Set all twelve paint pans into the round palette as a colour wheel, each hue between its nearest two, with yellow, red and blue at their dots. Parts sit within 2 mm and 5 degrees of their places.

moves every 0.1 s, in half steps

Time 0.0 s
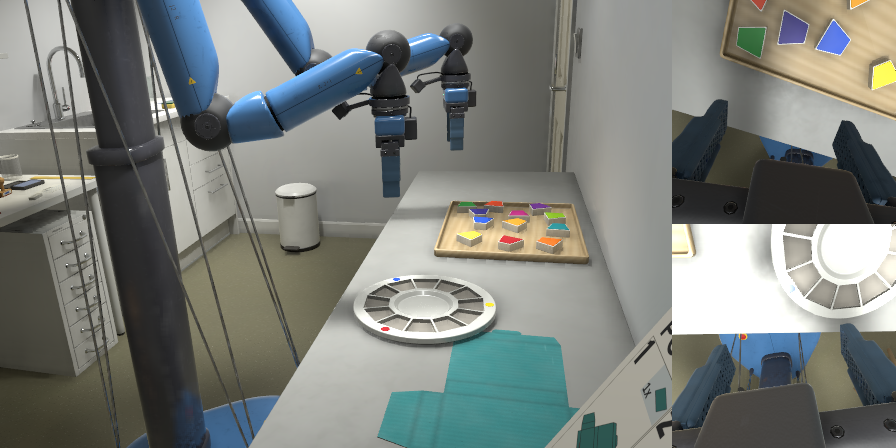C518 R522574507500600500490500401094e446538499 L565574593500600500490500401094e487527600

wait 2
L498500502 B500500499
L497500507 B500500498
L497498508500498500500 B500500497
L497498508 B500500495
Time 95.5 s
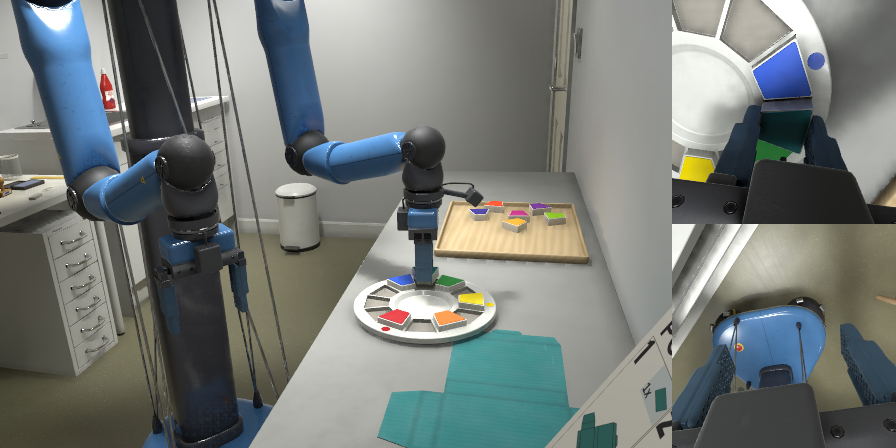C518 R449601443500600500417500444094e394565496 L535612497500600500518500598040e482565556

hold
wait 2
L500500500
L500502502
L500504502
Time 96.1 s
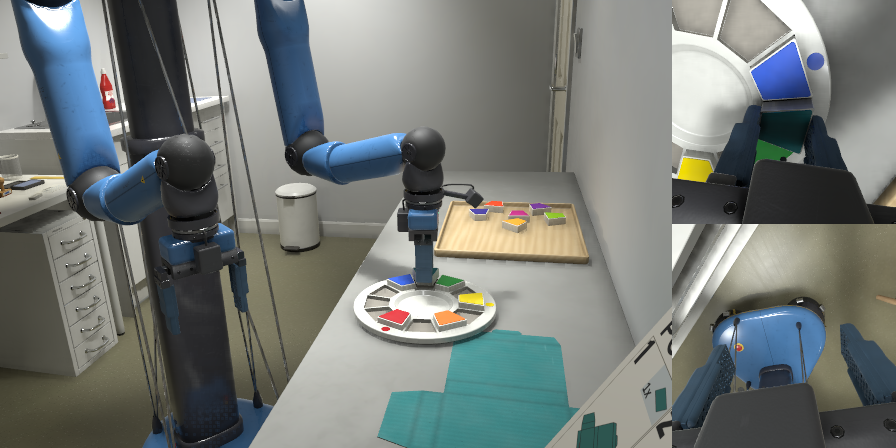C518 R449601443500600500417500444094e394565496 L535613497500600500518500598040e482565556

L500504500
L500502500
L502502500
hold
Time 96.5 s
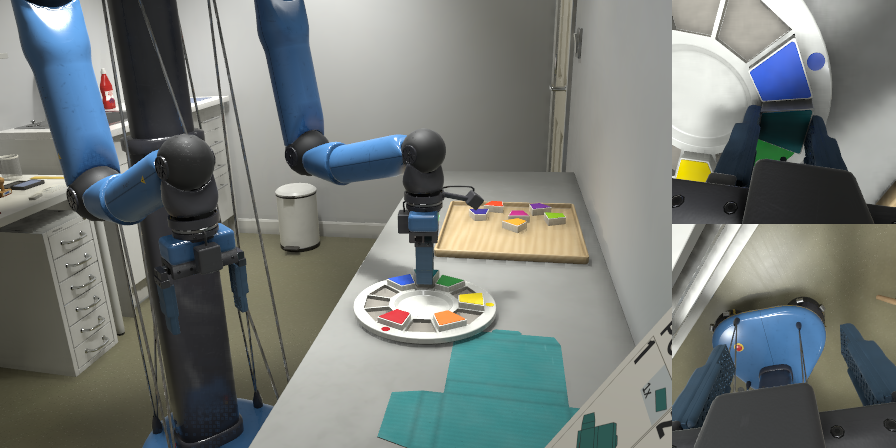C518 R449601443500600500417500444094e394565496 L535614497500600500518500598040e482565556

L500500500
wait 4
L498500500
hold
L498502500
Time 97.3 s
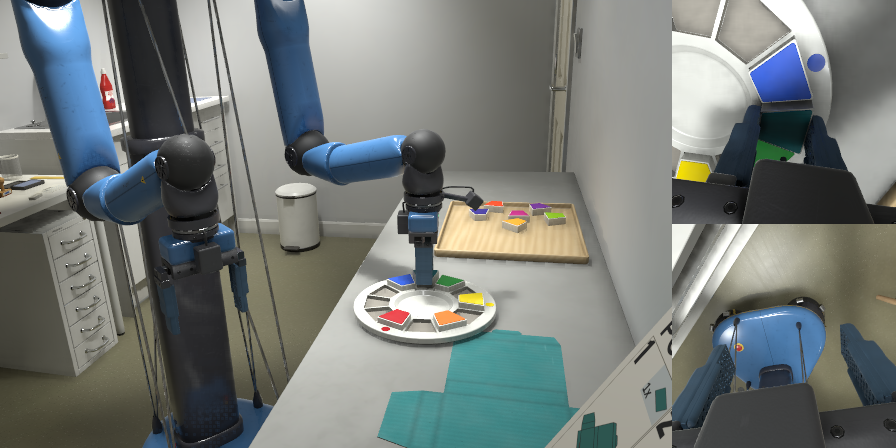C518 R449601443500600500417500444094e394565496 L535614497500600500518500598040e482565556

L500504500
L500504500
L500504500
L500504500
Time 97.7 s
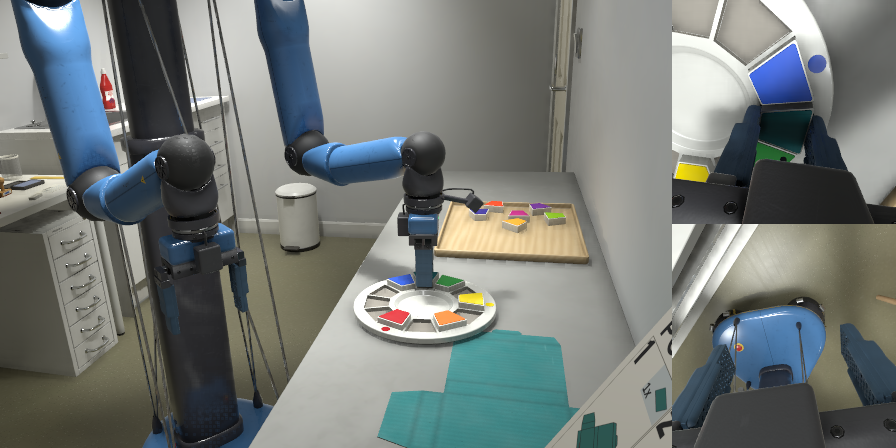C518 R449601443500600500417500444094e394565496 L535615497500600500518500598040e482565556

L498506500
hold
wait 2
L498500500500500500515
L498500500500500500509
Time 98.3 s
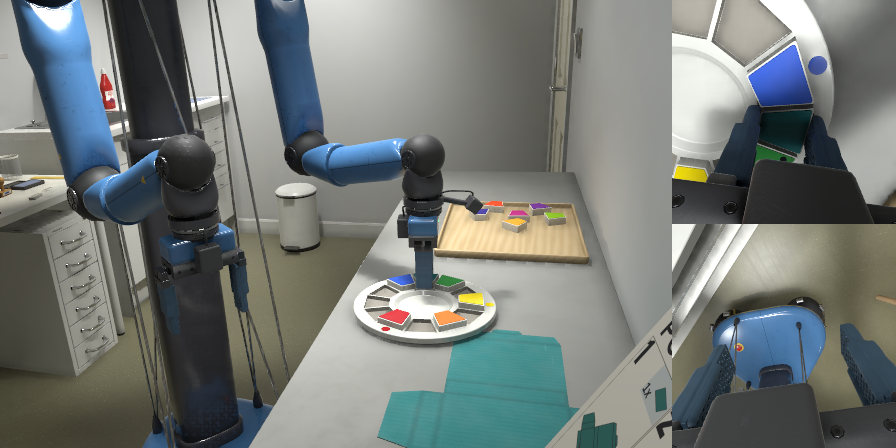C518 R449601443500600500417500444094e394565496 L535616497500600500518500598040e481565557

hold
hold
hold
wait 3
L500496500
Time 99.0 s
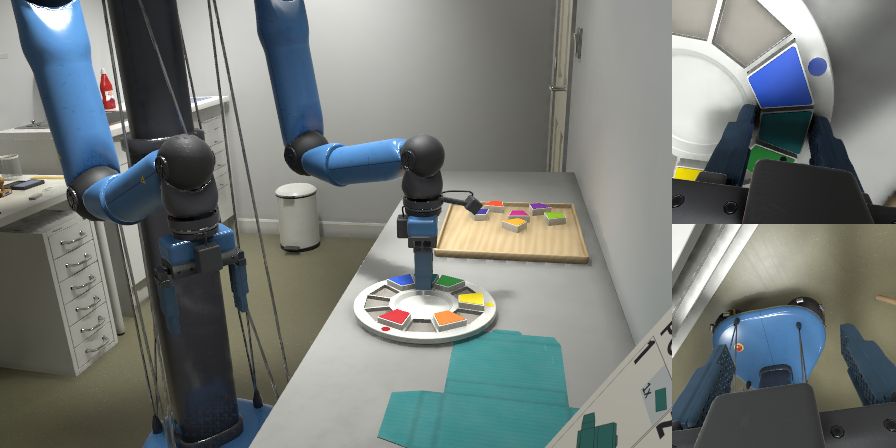C518 R449601443500600500417500444094e394565496 L535616497500600500518500598049e481565557

L500490500
L500478500
L498468498
L500464500
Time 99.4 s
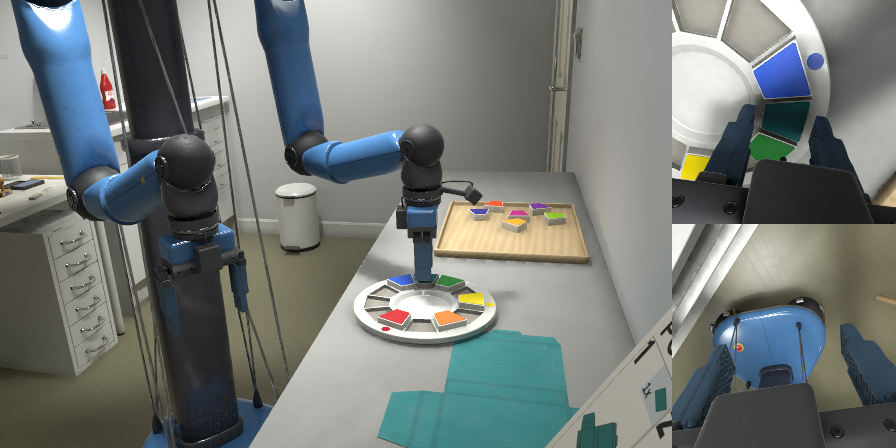C518 R449601443500600500417500444094e394565496 L534610497500600499518501598049e482565556

L502466502500498502500
L505476505500496502500
L505488509500494500500
L510496515500488500500
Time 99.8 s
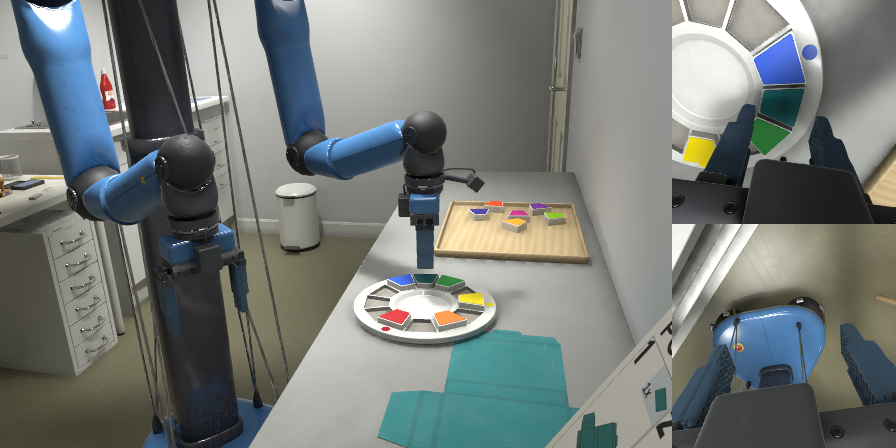C518 R449601443500600500417500444094e394565496 L536606498500600499514501599049e483565556

L515500518500484500500
L520500523500478500500
L523500531500474500500
L527500536500470500500
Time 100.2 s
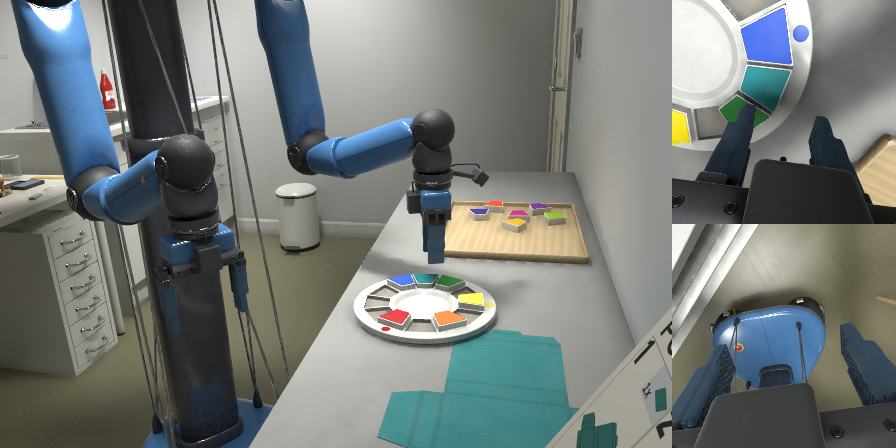C518 R449601443500600500417500444094e394565496 L540606504499600499496501600049e483565557

L532500538502466500500
L534498540502462500500
L534496542500462500500
L534498542500462500500
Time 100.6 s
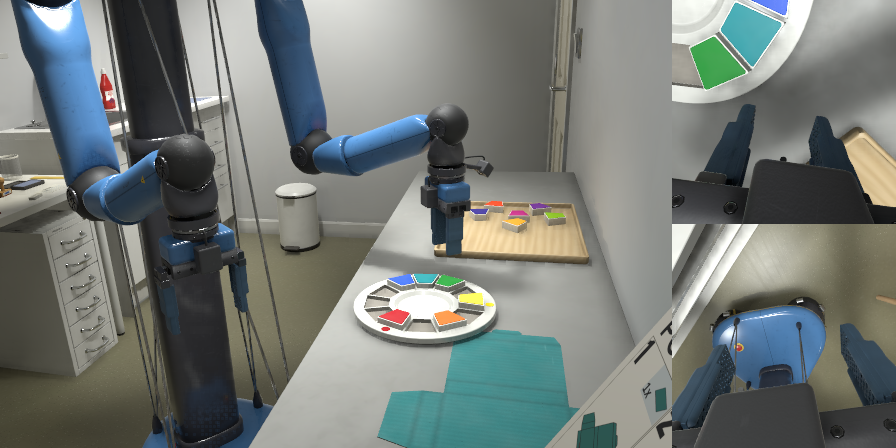C518 R449601443500600500417500444094e394565496 L548606513499600499468501595049e484565558

L534500542500464500500
L534502542500464500500
L535500544502462500500
L537500543502462498500
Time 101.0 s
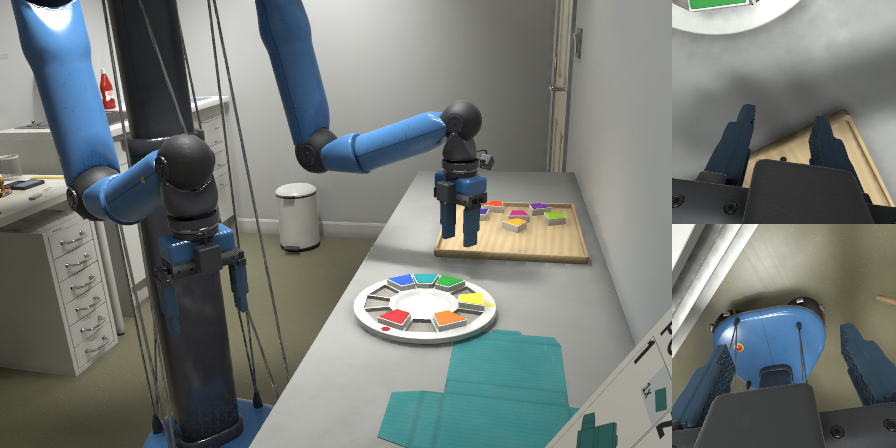C518 R449601443500600500417500444094e394565496 L556606522499600499443500582049e487565559

L536500541500462498500
L532500542500462500500
L530498542502462500500
L532498540502464500500
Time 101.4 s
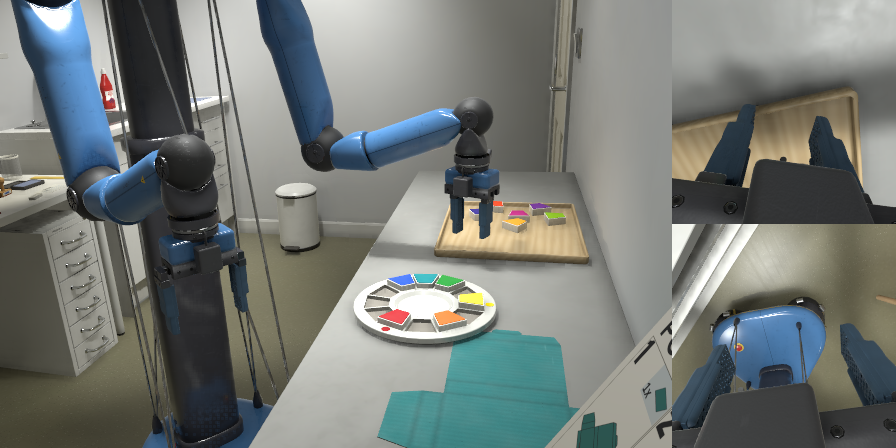C518 R449601443500600500417500444094e394565496 L563606531500600499421500562049e490564560

L534498540500464500500
L536500541500462500500
L536500541500462500500
L536500541500462500500
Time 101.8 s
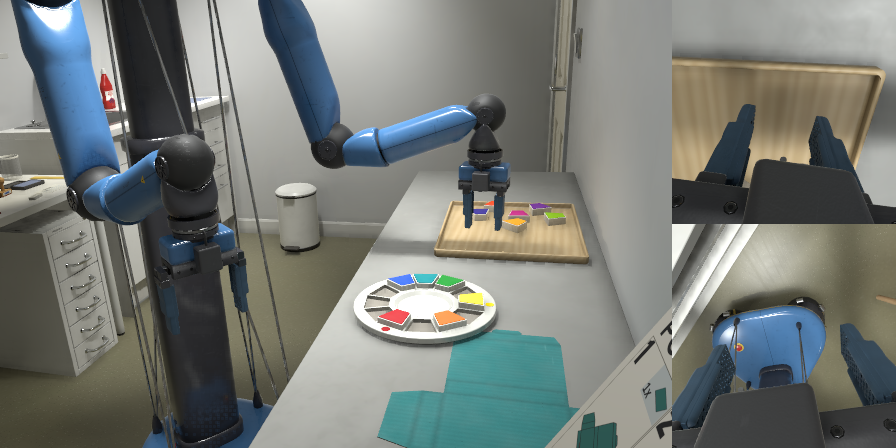C518 R449601443500600500417500444094e394565496 L571606540500600499407500537049e495563561

L536500541502462500500
L536500541502464500500
L534502542500464500500
L534500542500462498500
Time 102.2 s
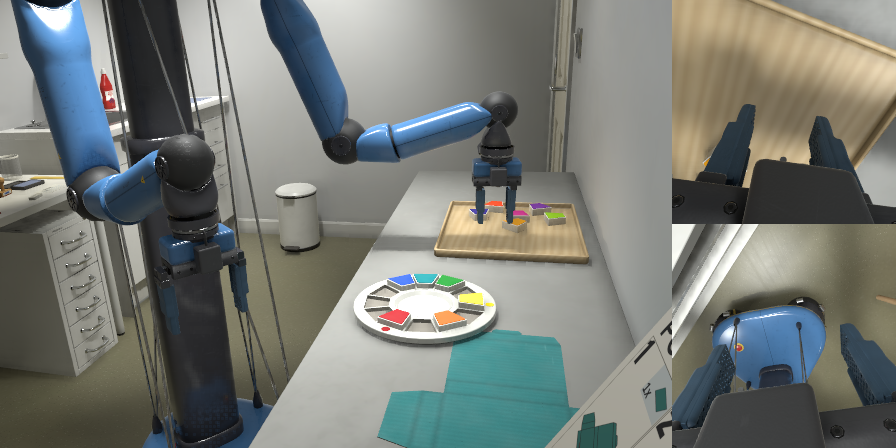C518 R449601443500600500417500444094e394565496 L579607549500600499400500509049e501561562

L534498542502462500500
L536498541502462500500
L537500543500462500500
L534500542500464500500
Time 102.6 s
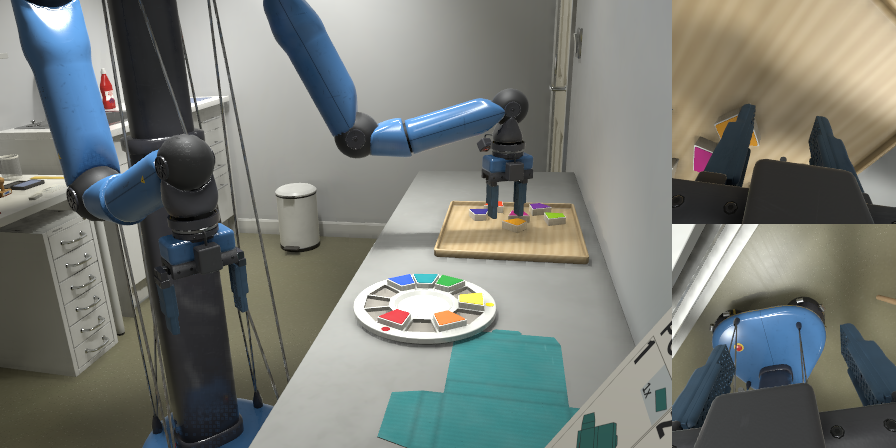C518 R449601443500600500417500444094e394565496 L588607558500600499402500480049e508559564

L532498540500466500500
L529498536500468498500
L525498531500472498500
L520500525502476500500
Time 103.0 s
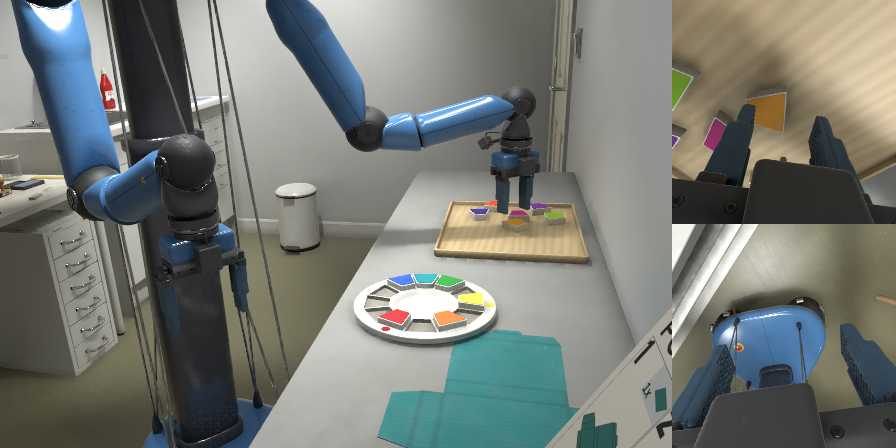C518 R449601443500600500417500444094e394565496 L594606566500600499409500458049e514556566

L517502520502482500500
L510508515500488500500
L508512511500492500500
L505514505500494500500
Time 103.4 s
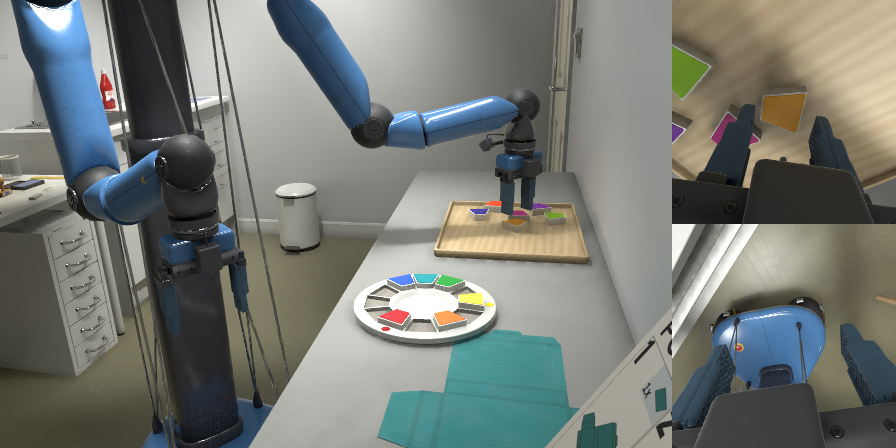C518 R449601443500600500417500444094e394565496 L596608569500600500413500450049e517555568

L502512502
L500508500
hold
L500500500
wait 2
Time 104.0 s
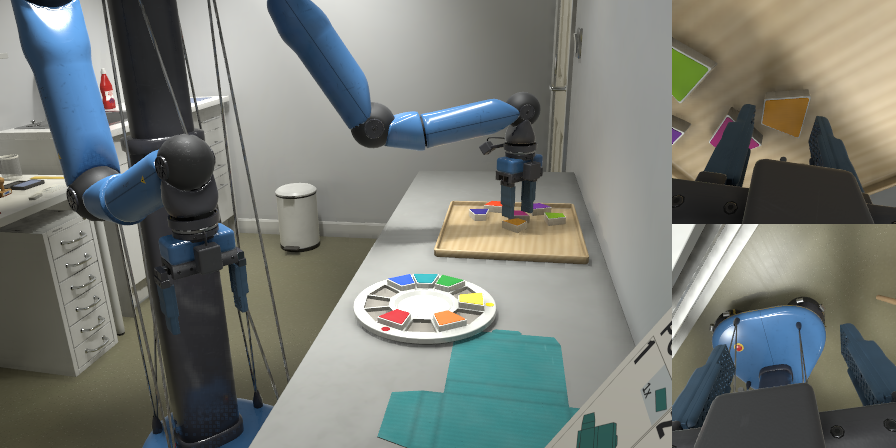C518 R449601443500600500417500444094e394565496 L596610569500600500414500449049e517554568

L498504502
L498508502
L496514503
L498518502
